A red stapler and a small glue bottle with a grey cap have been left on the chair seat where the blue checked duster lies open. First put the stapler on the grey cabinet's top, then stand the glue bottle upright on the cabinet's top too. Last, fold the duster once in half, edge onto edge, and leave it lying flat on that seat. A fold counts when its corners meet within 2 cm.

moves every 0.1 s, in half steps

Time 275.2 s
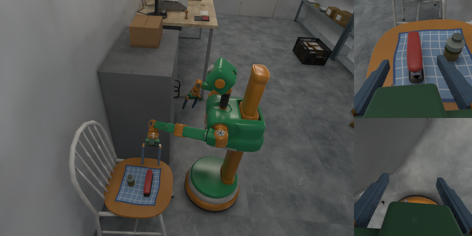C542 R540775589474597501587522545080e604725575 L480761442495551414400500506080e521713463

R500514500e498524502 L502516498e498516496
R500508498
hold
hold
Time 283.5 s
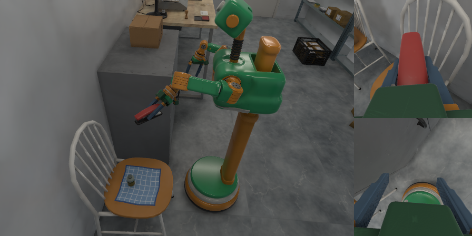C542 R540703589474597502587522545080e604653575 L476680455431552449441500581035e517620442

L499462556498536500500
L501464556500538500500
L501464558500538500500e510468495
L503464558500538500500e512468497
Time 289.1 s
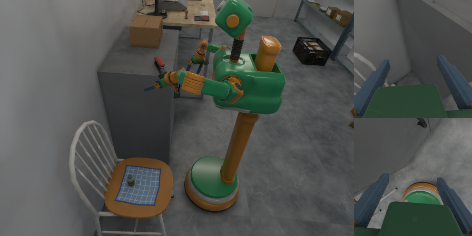C542 R540703589474597501587523545080e604653575 L479665494436560548559499580080e526608420

L487568397496468498500
L489572399496468500500
L489574399498466502500
L489576399498466502500e516580452
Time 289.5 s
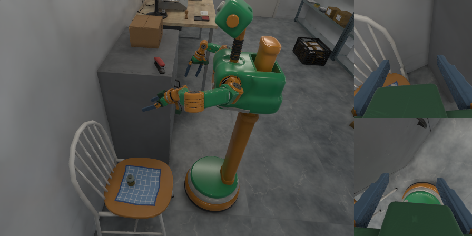C542 R540703589474597501587523545080e604653575 L476680473426559532539500592080e528620409

L489576399498468502500e522580460
Re500500500 L489576397498466504500e529568465
L491574398498466504500e528558473
L493574396498468504500
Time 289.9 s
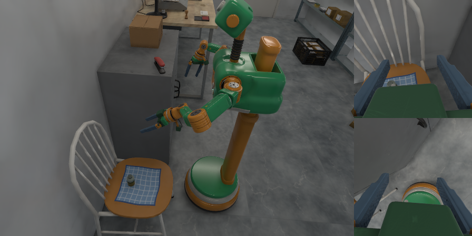C542 R540703589474597501587522545080e604653575 L473697451419557513517501599080e534636401

L491572396499468506500
L491572398501468508500
L493566406501470508500
L495552426499476506500
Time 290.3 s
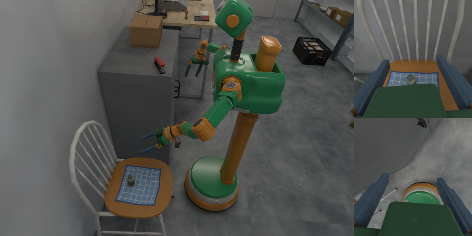C542 R539703589474597501587522545080e604653575 L471711431415552496495500600080e538645399

L497534450498484504500e499516506
L502516474e496504504
hold
hold
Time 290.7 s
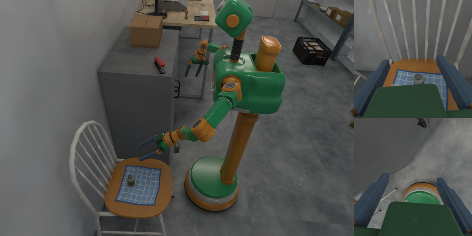C542 R540703589474597502587522545080e604653575 L470714427414551491490500600080e538647400

hold
hold
R500502500 L500502500
R502508500e500508500 L502510500e500510500
R502520500e500522500 L502520498e500520500
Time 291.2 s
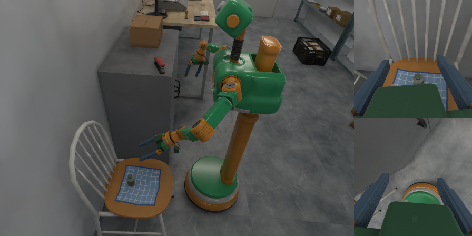C542 R539704589474597502587522545080e604653575 L470715427415551491490500600080e538648400

R502530498e500534500 L502530498e500532498
R502540498e500540500 L502540500e500542500
R502550500e502544500 L502552500e498548502
R502556500e502544498 L502556498e498550504
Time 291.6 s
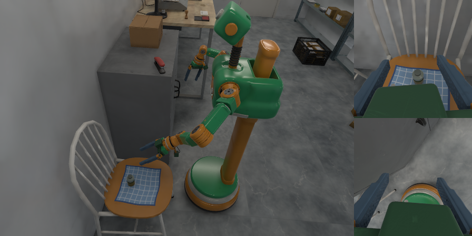C542 R540713589474597501587522545080e604662575 L470724427415551491490500600080e538656400

R500546500e500542500 L502544498e500544500
R502540500e500542500 L502540500e500542500
R502540498e500542500 L502542500e500542500
R502542498e500542500 L500544500e500542500
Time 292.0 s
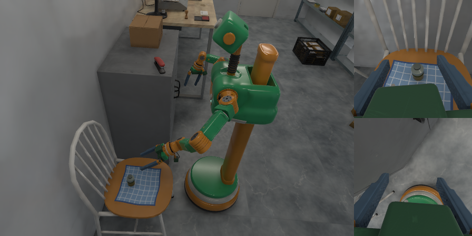C542 R540723589474597502587522545080e604671575 L470735427415551491490501600080e538666401

R500542500e500542500 L500542500e500542500
R502538500e500540500 L502538500e500540498
R502540500e500542500 L502540500e500540500
R502540500e500542500 L502540498e500540500
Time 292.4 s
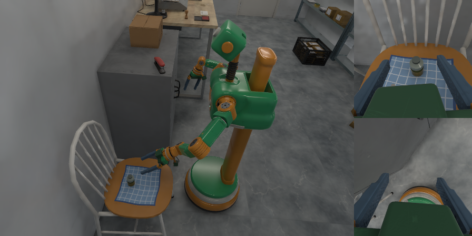C542 R540732589474597502587522545080e604680575 L470744427415551491490501600080e538675401

R500540498e500540500 L502540498e500540500
R502538498e500538500 L502538500e500538500
R502536500e500538500 L500538500e500538500
R502536500e500538500 L500536500e500538500
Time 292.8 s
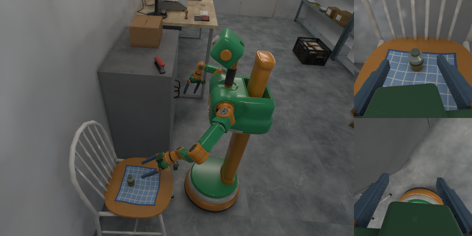C542 R540740589474597502587522545080e604689575 L470751427415551491490501600080e538684401

R500538500e500538500 L502538500e500538500
R500534500e500538500 L502534500e502534498
R502524498e500536502 L502524500e503530494
R502510498e500522502 L500510498
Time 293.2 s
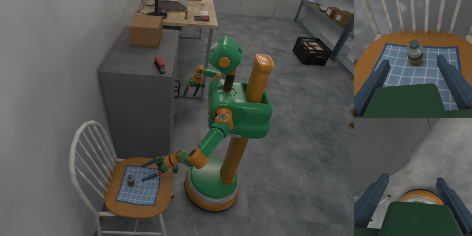C542 R540748589474597502587522545080e604697575 L470759427415551491490500600080e538691400

L500502498
hold
hold
hold
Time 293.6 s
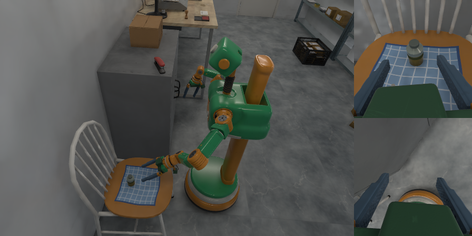C542 R539748589474597502587522545080e604698575 L470759427415551491490501600080e538692400

L486516499
L468534499
L448552499
L436562498502498500500
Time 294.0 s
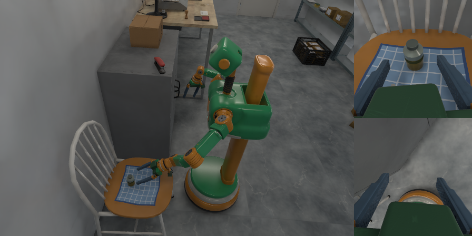C542 R539748589474597502587522545080e604698575 L461768427414551491490500599080e534696405

L439556495
L449544497
L464530497
L476518496
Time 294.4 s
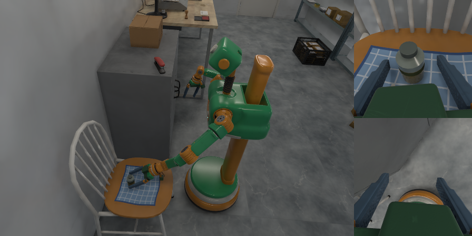C542 R539748589474597502587522545080e604698575 L451777426415551491489499599080e530705417

L490508497
L498502498
hold
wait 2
L502500500500502500460
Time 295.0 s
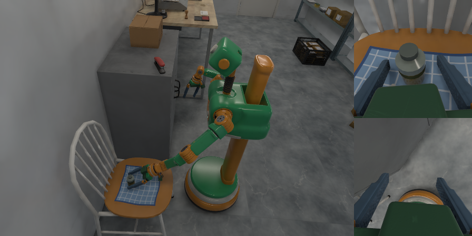C542 R539748589474597502587522545080e604698575 L450778426415552491489499599080e530706418

L502500500500502500460
L502500500500500500460
L500500498500498500460
L500500500500500500490
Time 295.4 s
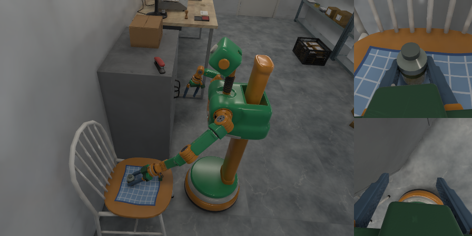C542 R539748589474597502587522545080e604698575 L450778426415552491489500599041e530706418

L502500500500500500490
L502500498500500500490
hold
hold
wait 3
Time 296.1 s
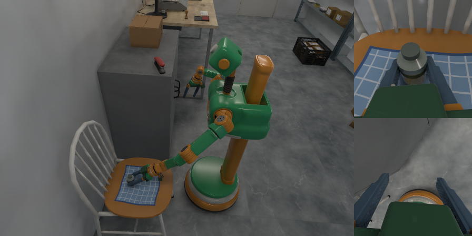C542 R539748589474597502587522545080e604698575 L450778426415552491489500599041e530706418

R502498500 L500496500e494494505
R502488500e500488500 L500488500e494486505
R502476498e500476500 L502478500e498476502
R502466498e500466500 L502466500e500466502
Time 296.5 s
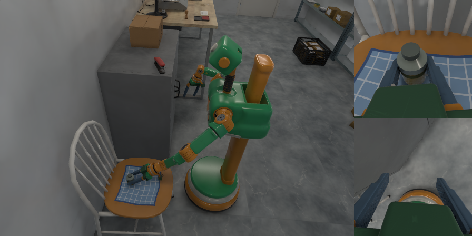C542 R540745589474597502587522545080e604695575 L450775426415552491489500599041e530703419

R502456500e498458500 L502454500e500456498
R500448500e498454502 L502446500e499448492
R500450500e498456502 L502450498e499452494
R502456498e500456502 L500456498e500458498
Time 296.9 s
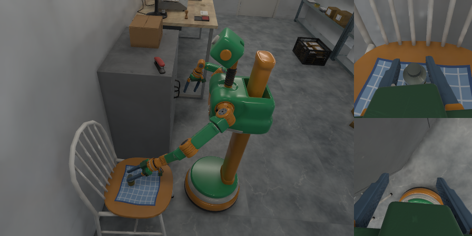C542 R539735589474597502587522545080e604686575 L450764426415552491489500599042e529693417

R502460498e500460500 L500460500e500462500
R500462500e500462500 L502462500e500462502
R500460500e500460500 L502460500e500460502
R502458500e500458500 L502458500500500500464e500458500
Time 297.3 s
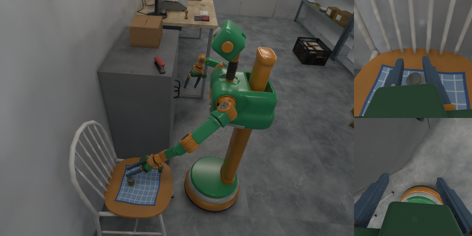C542 R539726589474597502587522545080e604677575 L450756426415552491489500599031e529684417

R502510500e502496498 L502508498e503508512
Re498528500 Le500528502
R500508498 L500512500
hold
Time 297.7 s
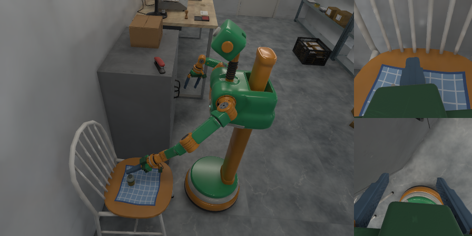C542 R539728590474597501587522545080e604679575 L450757426415552491489500599000e529685418

hold
R502500500 L498504502500500502540
L496508502500500502540
L498506502500500500540
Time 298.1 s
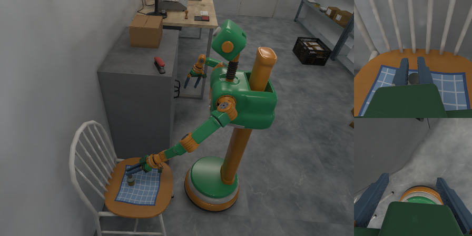C542 R539727589474597502587522545080e604678575 L449758426415551491489500599025e530686419

L500502502500502500540
L502500500500500500536
hold
L500500498500500500500
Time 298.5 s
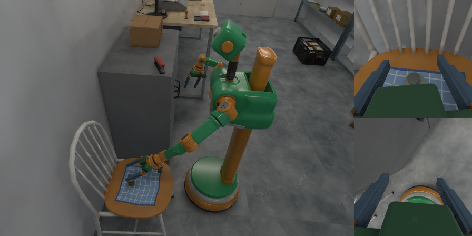C542 R539727589474597502587522545080e604678575 L449758427415551491489500599080e530687419

L500500498
hold
R502500498
R502508498e500510502 L502508500e500508498
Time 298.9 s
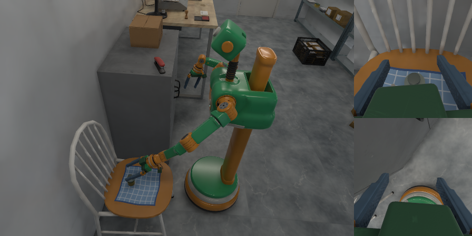C542 R540727589474597502587522545080e604678575 L449758427415551491490500599080e530687420

R502524500e500524502 L502524500e500524498
R500538500e498538502 L500540500e500540502
R500550500e500544500 L500550498e501550508
R502552498e500544498 L502552498e503552510
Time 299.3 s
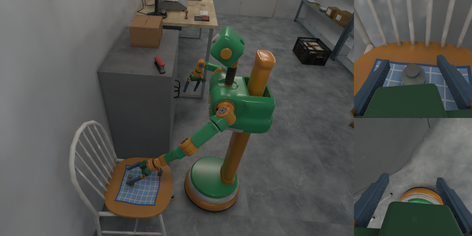C542 R539737589474597502587522545080e604686575 L449768426415551491490500599080e530695420

R502544498e500540500 L502544500e503546506
R502536500e500538502 L502536500e500538500
R502536500e500538502 L502536500e498536498
R502530498e498540502 L500530500e497532492
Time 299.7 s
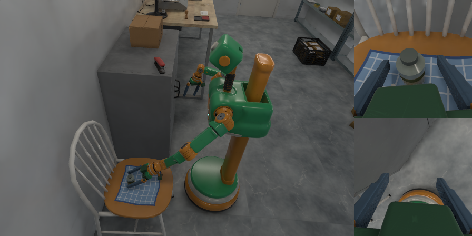C542 R540746589474597502587522545080e604694575 L450777427415551491490500599080e530704421

R500514498e498528502 L500514498e497518490
Le497504494
hold
hold
hold
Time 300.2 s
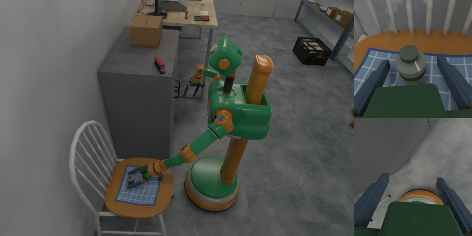C542 R539746589474597502587522545080e604698575 L449777427415551491490500599080e529706419

L502502500500500500460
R502500500 L502500500500500500460
L500500500500500500460
L500500498500500500460
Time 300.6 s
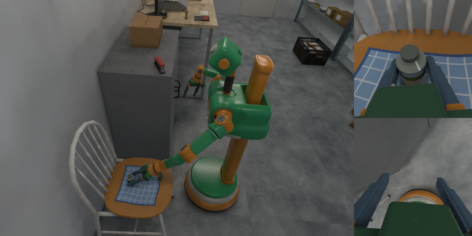C542 R539747589474597502587522545080e604698575 L449777427415551491490500599041e529706419

L502500500500500500490
L502500500500500500490
L500500498500500500490
hold
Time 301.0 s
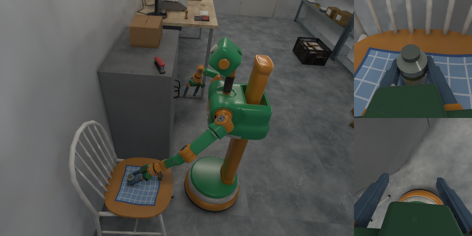C542 R539747589474597502587522545080e604698575 L449777427415551491490500599041e529706419

L502500500
hold
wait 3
R502498498
R502490498e500490500 L500492500e500492502
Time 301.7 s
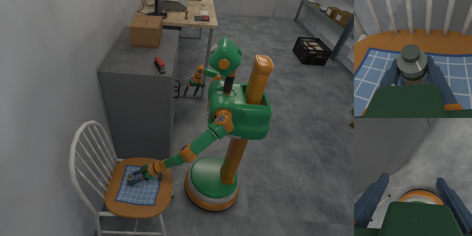C542 R539747589474597502587522545080e604698575 L449777427415551491490500599041e529706419

R500480500e500478500 L500480500e500480502
R500468500e498466500 L502466498e500468500
R502458500e500458500 L502456498e500458498
R502450500e500454502 L502448500e499452494
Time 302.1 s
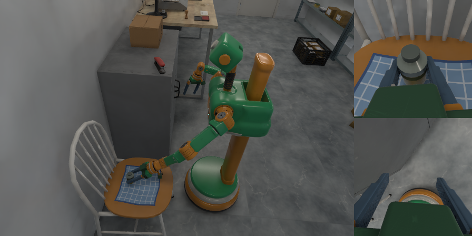C542 R539740589474597502587522545080e604691575 L449771426415552491490500599041e529699419

R502448498e498454502 L502448500e499450494
R502452498e498456502 L502452500e500454496
R502456498e498458502 L502456500e500458498
R502462500e500460500 L500460498e500462502
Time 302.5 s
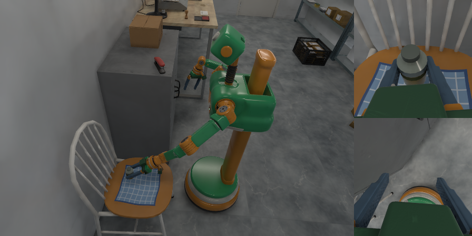C542 R540729589474597502587522545080e604681575 L449760427415552491490500599041e529689418

R500462500e500460500 L500460498e500460502
R500458498e498458500 L502458500e500458500
R502456498e500458500 L502456500e500458500
R502458500e500458500 L502458500e500458502
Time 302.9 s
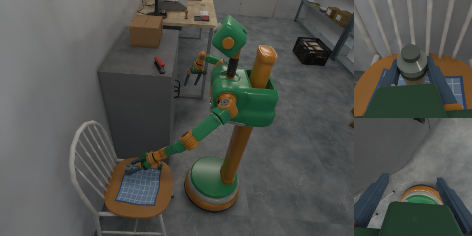C542 R539720589474597502587522545080e604672575 L449751427415552491490500599041e529680418

R502460500e500458500 L502458498e500460502
R502458500e500456500 L500458498e500458502
R502456498e500458500 L500458500e498458502
R502458498e498460500 L502458500e500460502
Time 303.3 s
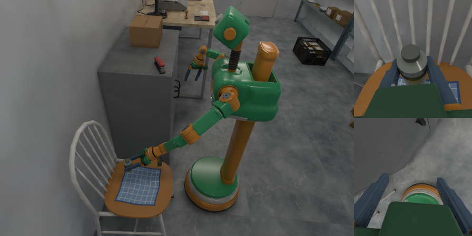C542 R539711589474597502587522545080e604663575 L449742427415552491490500599041e529670418

R502458500e498458500 L502458500e500458500
R502460500e500458502 L502458498e500460500
R500468498e500462500 L502466498e501466506
R500478498e500470498 L502478500e501478512
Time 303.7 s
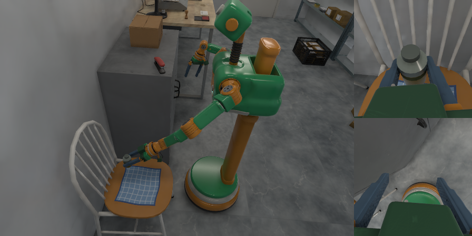C542 R539703589474597502587522545080e604654575 L449734427415552491490500599041e529662418

Re500484498 Le501490508
hold
R502498500
hold
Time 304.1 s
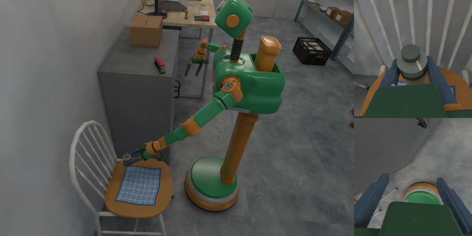C542 R539701589474597501587522545080e604652575 L449732427415552491490500599041e529661419

hold
L503482516500504502500
L505464536500508500500
L507446558500514500500
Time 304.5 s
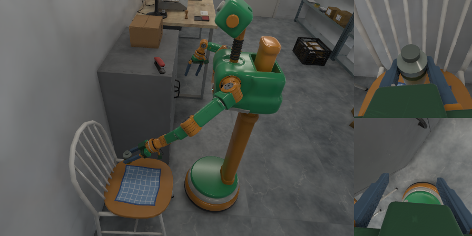C542 R539701589474597502587522545080e604652575 L450729430415552493492500600041e529658417

L509434574502518500500e486452479
L509426581502520502500e485452487
L509424581500520502500e485454493
L510424583500520502500e486456499
